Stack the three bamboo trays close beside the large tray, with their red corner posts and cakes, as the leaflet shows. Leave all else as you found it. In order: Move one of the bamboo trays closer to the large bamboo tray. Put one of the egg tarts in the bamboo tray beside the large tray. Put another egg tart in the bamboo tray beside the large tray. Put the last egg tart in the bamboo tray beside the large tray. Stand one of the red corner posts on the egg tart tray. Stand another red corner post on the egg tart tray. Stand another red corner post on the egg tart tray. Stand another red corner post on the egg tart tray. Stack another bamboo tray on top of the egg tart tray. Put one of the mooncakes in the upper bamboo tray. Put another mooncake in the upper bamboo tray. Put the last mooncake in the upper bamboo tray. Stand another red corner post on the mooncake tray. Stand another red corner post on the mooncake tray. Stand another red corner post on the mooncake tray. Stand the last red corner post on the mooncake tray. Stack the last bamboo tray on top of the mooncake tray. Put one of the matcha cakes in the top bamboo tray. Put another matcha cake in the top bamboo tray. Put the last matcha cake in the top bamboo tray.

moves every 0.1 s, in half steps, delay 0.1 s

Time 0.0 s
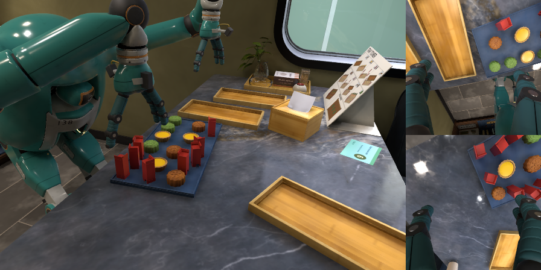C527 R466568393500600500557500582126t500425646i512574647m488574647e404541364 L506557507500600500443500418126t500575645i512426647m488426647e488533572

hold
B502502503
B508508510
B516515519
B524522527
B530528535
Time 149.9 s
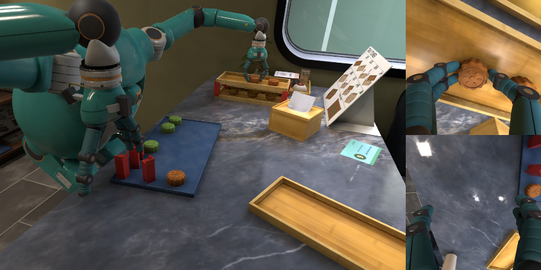C527 R461569359500600500533500595126t500425646i512574647m488574647e388522351 L563591586500600500600500502043t500530645i512470646m488470647e490527603

hold
Lt500497500i500503500m500503500
Lt500499500i500500501m500500501
Lt500501500i500498500m500498500
Lt500503500i500497500m500497500
Lt500504500i500496500m500496500
Lt500507500i500493500m500493500
Lm500492500
Li500496500m500493499
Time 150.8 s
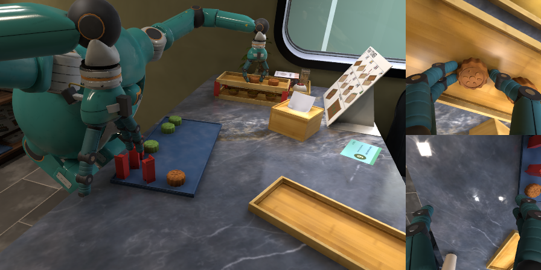C527 R461569359500600500533500595126t500425646i512574647m488574647e388522351 L563591586500600499600500503054t500536646i512465647m488465647e490527603

Lm500495499
Lt500501500m500499500
Lm500501500
Lm500502500
Li500499500m500502500
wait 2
L500478500
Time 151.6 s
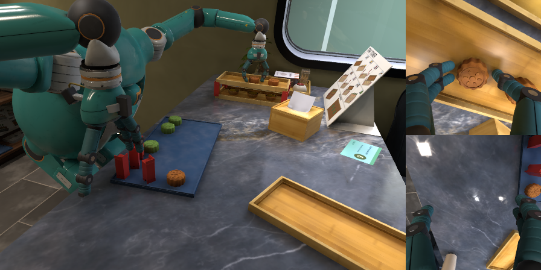C527 R461569359500600500533500595126t500425646i512574647m488574647e388522351 L563591586500600500600500503060t500539645i512462647m488462646e490527603

L496454498i500499499
L491434491500502500500i500499500
L486428479502506501500
L472448457502512501500i500500501
L457476434500518500500i500501500
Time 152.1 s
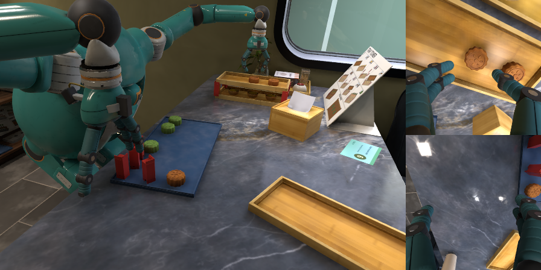C527 R461569359500600500533500595126t500425646i512574647m488574647e388522351 L560576581500600500600500498060t500539645i512461647m488462646e489525603

L453494425500520500500
L453500425499520502500
L452502422499520502500
L451502420499520502500
L451500420497520501500
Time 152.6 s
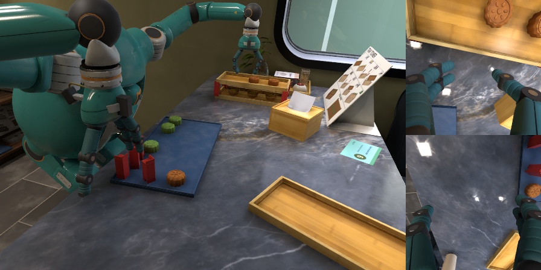C527 R461569359500600500533500595126t500425646i512574647m488574647e388522351 L546576560500600501598500479060t500539645i512462647m488462646e487523604

L451500420497520501500
L452502422500520500500
L453504420500520500500
L458504419499520502500
L463504417499520502500e552516468
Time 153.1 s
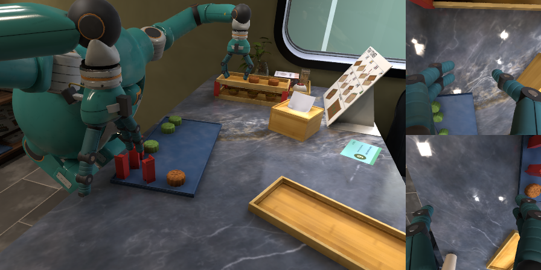C527 R461569359500600500533500595126t500425646i512574647m488574647e388522351 L534576538500600500592500461060t500539645i512462647m488462646e494526601

L470504413499520502500
L470504413499520502500
L469504415499520502500
L469502415498520499500
L469502415498520499500
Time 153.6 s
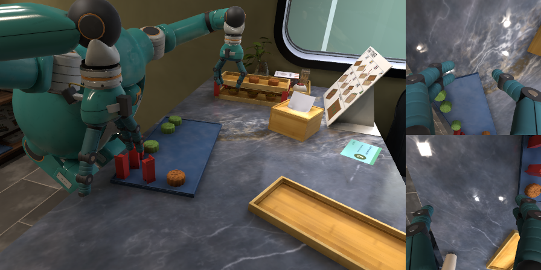C527 R461569359500600500533500595126t500425646i512574647m488574647e388522351 L525577514500600500583500444060t500539645i512462647m488462646e511531587

L468506412500520500500
L470506413500520500500
L469504415499520502500
L467504419499520502500e538506414
L467508419500520500500
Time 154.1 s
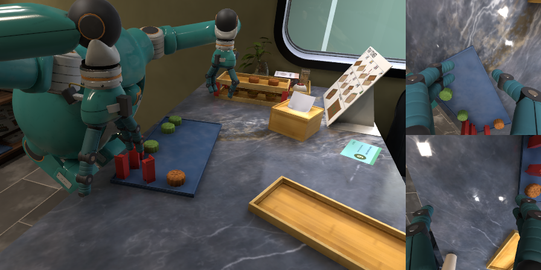C527 R461569359500600500533500595126t500425646i512574647m488574647e388522351 L516579491500600500571500429060t500539645i512462647m488462646e525535564

L468508417498520499500
L467508414498520499500
L470508413500520500500
L468508412500520500500
L468506412497520501500
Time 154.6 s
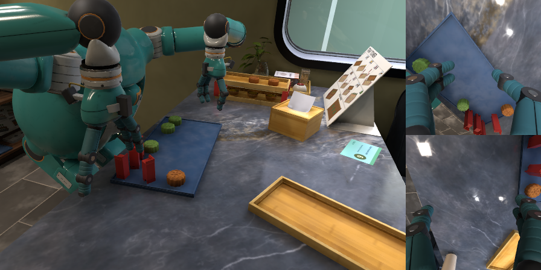C527 R461569359500600500533500595126t500425646i512574647m488574647e388522351 L508581468500600501556500417060t500539645i512462647m488462646e530537537

L470506413497520501500e494498410
L470504416500520500500
L469502415498520499500
L467504414498520499500
L467504414498520499500
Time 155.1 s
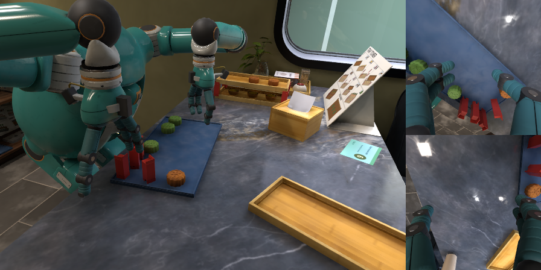C527 R461569359500600500533500595126t500425646i512574647m488574647e388521351 L499582444500600500539500408060t500539645i512462647m488462646e527537512

L467504414500520500500
L469502415498520499500
L470502416498520499500
L472504417498520499500
L470506416498520499500
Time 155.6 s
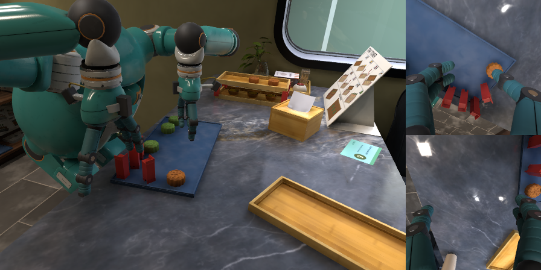C527 R461569359500600500533500595126t500425646i512574647m488574647e388521351 L491583421500600500521500402060t500539645i512462647m488462646e516536490

L470508418497520501500
L477526435499514502500
L487544458498508499500
L495548479498504499500
L498540495
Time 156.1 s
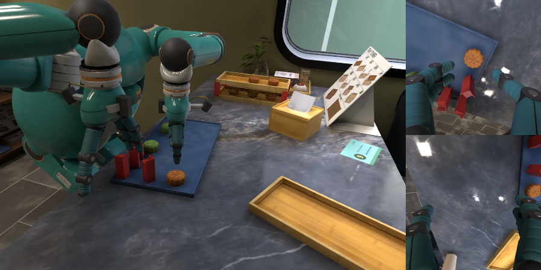C527 R461569359500600500533500595126t500425646i512574647m488574647e388521351 L486591406500600500510500400060t500539645i512462647m488462646e506540477

L500522500
hold
hold
L499512502
L498524504
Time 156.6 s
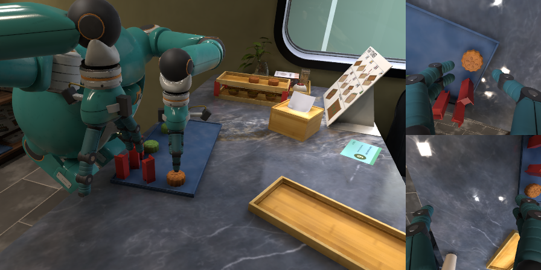C527 R461569359500600500533500595126t500425646i512574647m488574647e388521351 L486595406500600500510500400060t500539645i512462647m488462646e506542478

L498536504
L499542502
L497548501
L497544501
L499536502
